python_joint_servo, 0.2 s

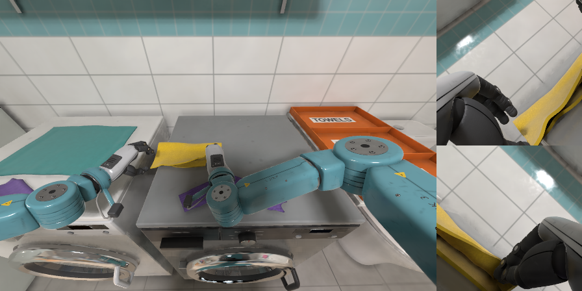R joints 96 13 -107 115 -2 -96 105, 568 21 31, 67 7 -74, 74 7 67, 0, tips 13 46 124, 21 44 124, 2 50 127. L joints 87 78 -96 135 -16 -42 96, 545 234 44, 62 -19 -76, -72 23 -65, 37, tips 15 -21 124, 21 -73 126, 4 -73 125. Torso joints 182. Base. Head 0 40. Camera 209 0 393, 76 0 -65, 0 -100 0
right.servo_j([1.684, 0.230, -1.869, 2.006, -0.041, -1.675, 1.834])
right.gripper.move(0.000)
right.move_thumb(0.013, 0.046, 0.124)
right.move_index(0.021, 0.044, 0.124)
right.move_middle(0.002, 0.050, 0.127)
left.servo_j([1.514, 1.356, -1.678, 2.360, -0.283, -0.726, 1.680])
left.gripper.move(0.037)
left.move_thumb(0.015, -0.021, 0.124)
left.move_index(0.021, -0.073, 0.126)
left.move_middle(0.004, -0.073, 0.125)
torso.move(0.182)
base.move(0.000, 0.000, 0.000)
head.move(0.000, 0.701)

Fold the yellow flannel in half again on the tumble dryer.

right.servo_j([1.684, 0.229, -1.869, 2.004, -0.041, -1.675, 1.834])
right.move_thumb(0.019, 0.079, 0.107)
right.move_index(0.018, 0.025, 0.113)
right.move_middle(0.006, 0.035, 0.118)
left.servo_j([1.557, 1.447, -1.663, 2.266, -0.228, -0.382, 1.634])
left.move_thumb(0.015, -0.020, 0.124)
head.move(0.002, 0.701)
